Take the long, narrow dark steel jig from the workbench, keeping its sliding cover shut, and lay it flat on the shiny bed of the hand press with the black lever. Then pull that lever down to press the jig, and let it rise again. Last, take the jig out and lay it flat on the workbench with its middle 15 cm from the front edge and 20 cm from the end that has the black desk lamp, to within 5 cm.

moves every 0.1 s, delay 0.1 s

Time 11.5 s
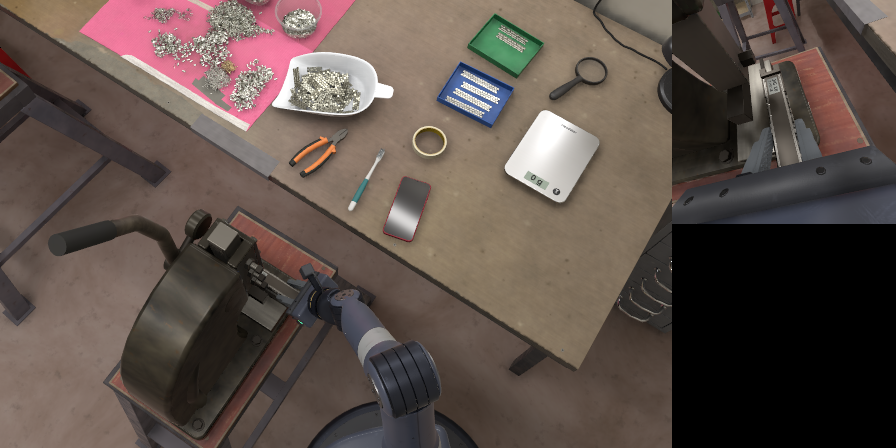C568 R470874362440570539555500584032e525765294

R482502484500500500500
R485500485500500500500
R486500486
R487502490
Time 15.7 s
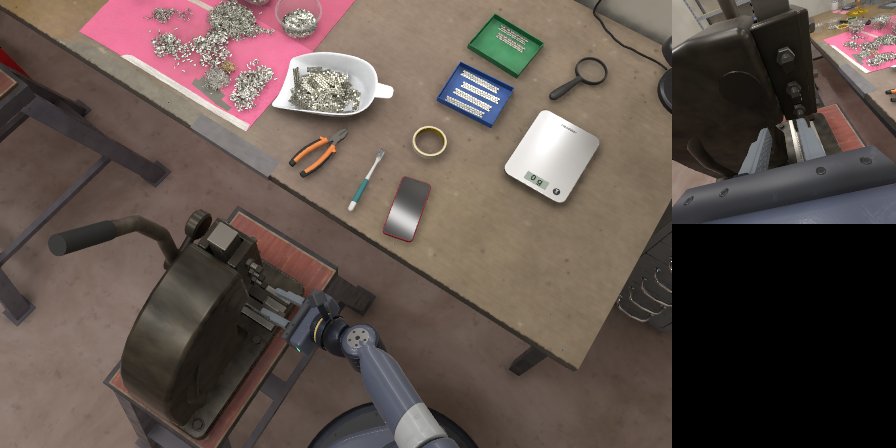C568 R467824342424543549554499584037e546760247

R489446494503500503500
R487447494504499503500
R484447494506499502500
R481449495507499501500
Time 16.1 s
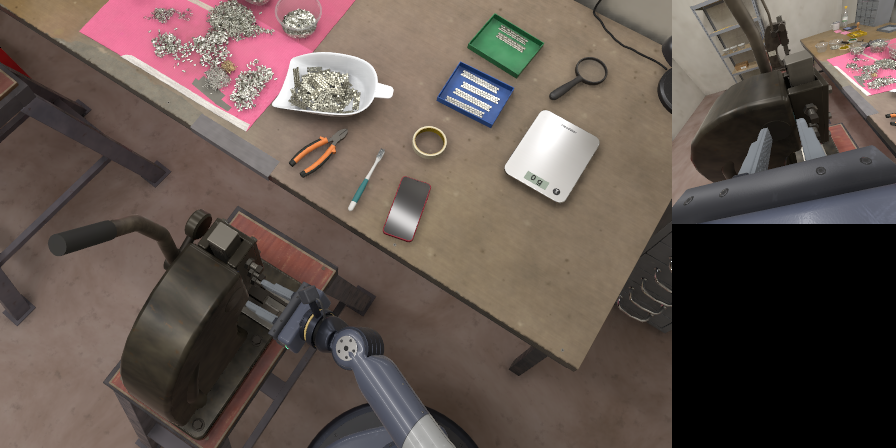C568 R463801339422537551554498584037e553762240

R478449496509499501500
R475452496510499500500
R473453496511498499500
R471453497513498499500
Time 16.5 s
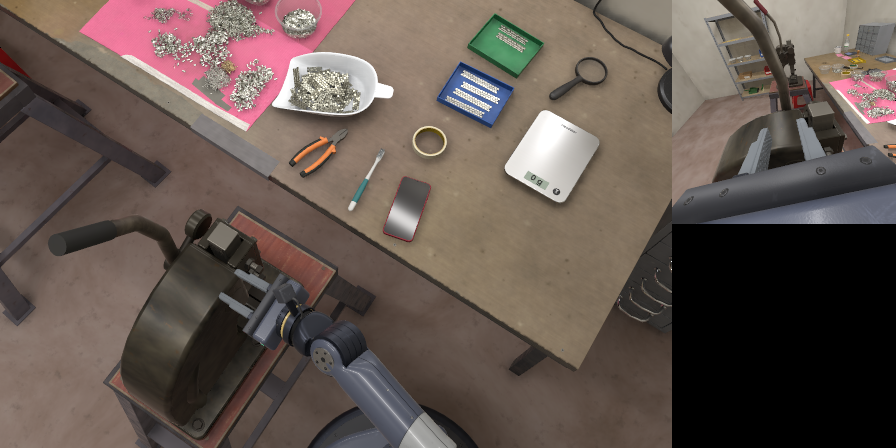C568 R453780337422530554553487584037e556762243

R469455498514498498500
R467456498515498498500
R466456497515497497500
R467457497515497497500
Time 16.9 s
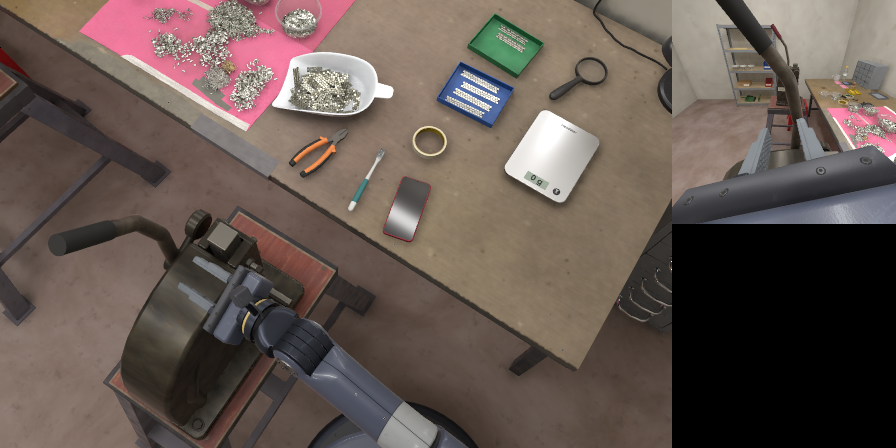C568 R440760336421521558550468580037e552760252

R467457498515498498500
R468459498514498498500
R471462497513498498500
R477469498511498499500
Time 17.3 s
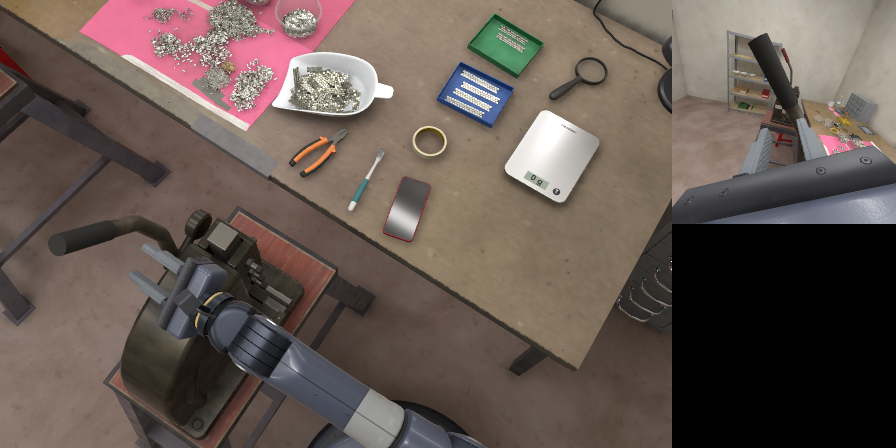C568 R425741335420513559546450573037e542758260

R485479499508499499500
R493488500
R498495500502500500500
R501498500
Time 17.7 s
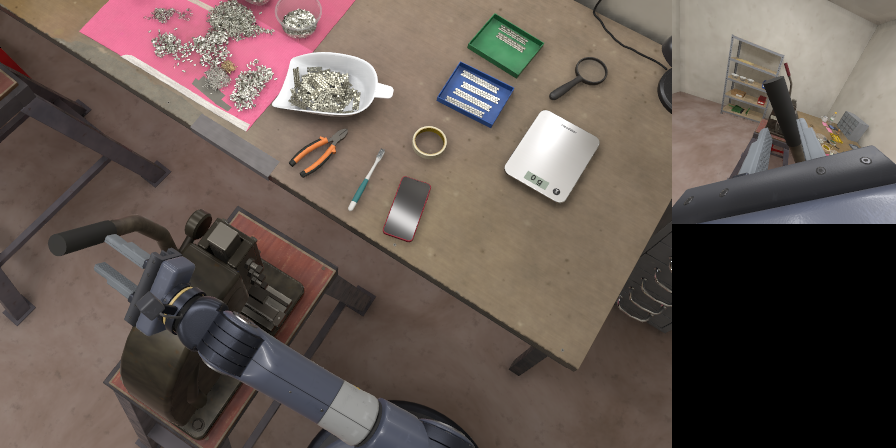C568 R417731335419508559543440567037e534758264

hold
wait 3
R503500500
R504500500
hold
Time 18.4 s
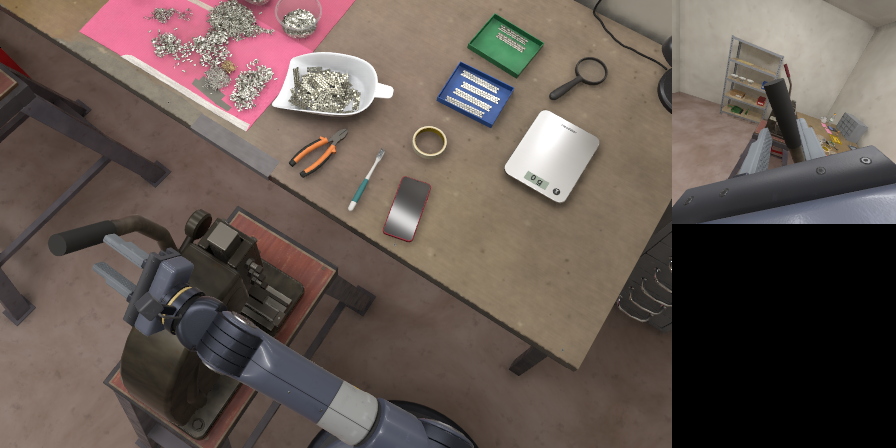C568 R417731334419507559544440567037e534758264

hold
hold
R498500504500500500515
R494501509
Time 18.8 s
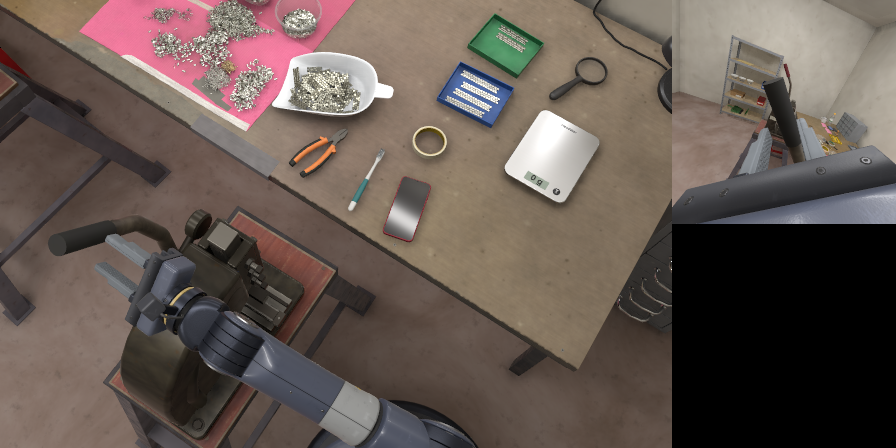C568 R418731335419507559544440567037e535758264

R489502514
R485502516
R483502516
R483502515
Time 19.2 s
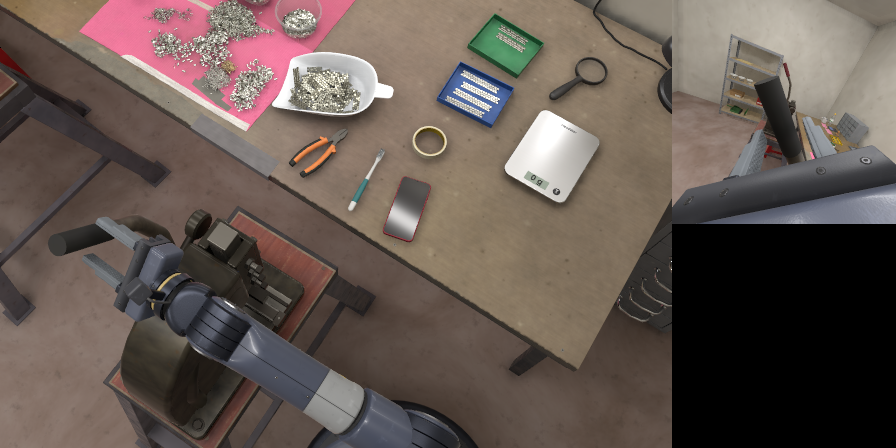C568 R412732341419507559543440567052e529759267

R487501511
R491500507
R496499503
hold
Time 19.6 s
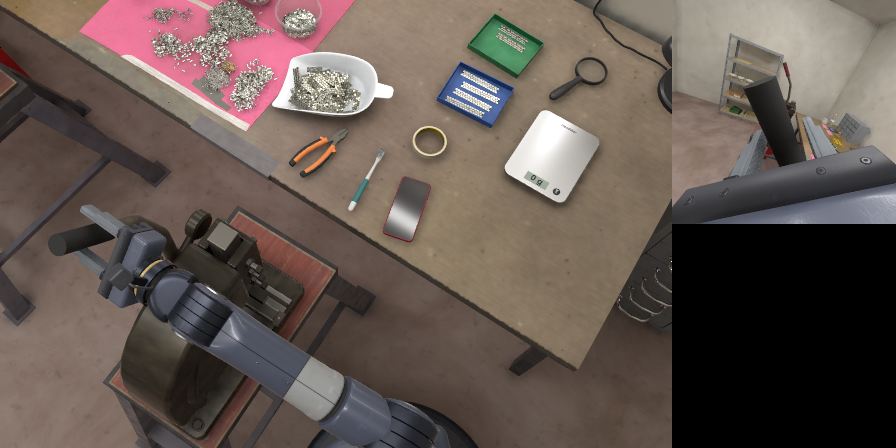C568 R406733345420507559543440567052e522760272

hold
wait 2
R502499500500500501460
R502499500500500501460
R502499500500500500460
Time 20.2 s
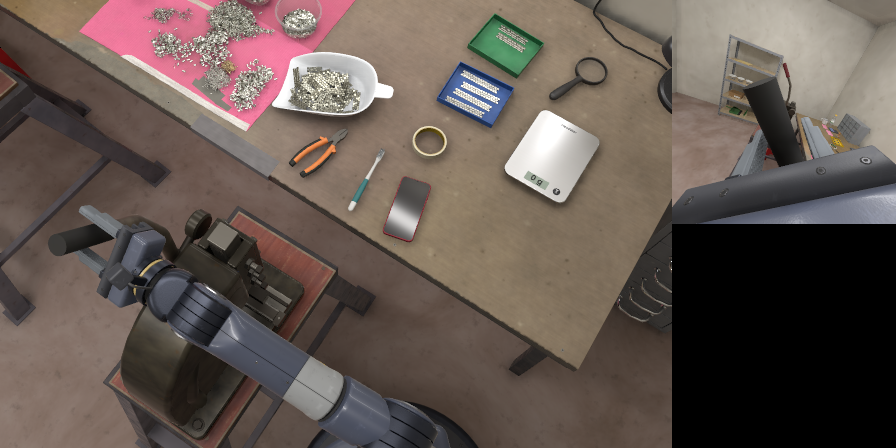C568 R406733345419507559544440567044e522760272

R501499500500500500461
R502498501500500500500
hold
R501499500
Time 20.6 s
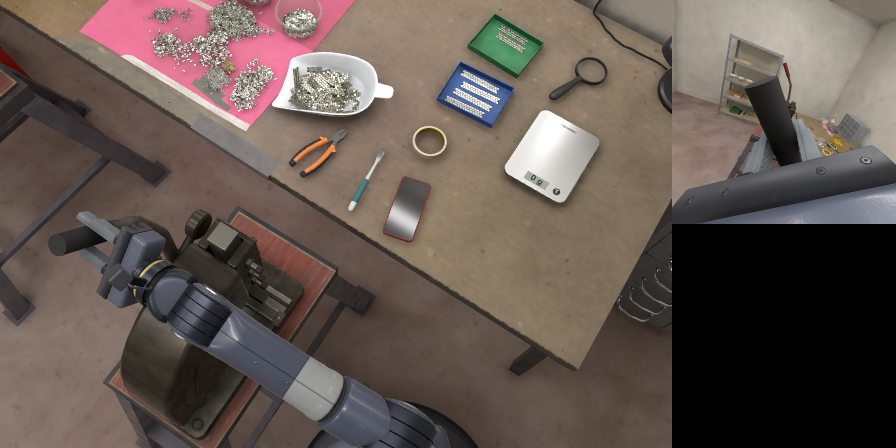C568 R406733345419507559543439567031e522760272

R498500495501500499500
R494503488504499498500
R486508476508499496500
R480514467511499493500
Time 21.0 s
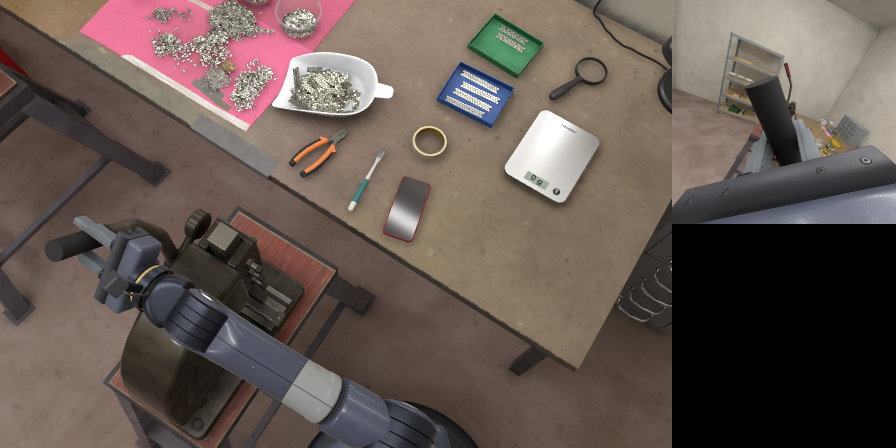C568 R404734342420507559542436564031e521760271

R477520461513499491500
R475525458514499490500
R475530458514498490500
R476533459514498490500
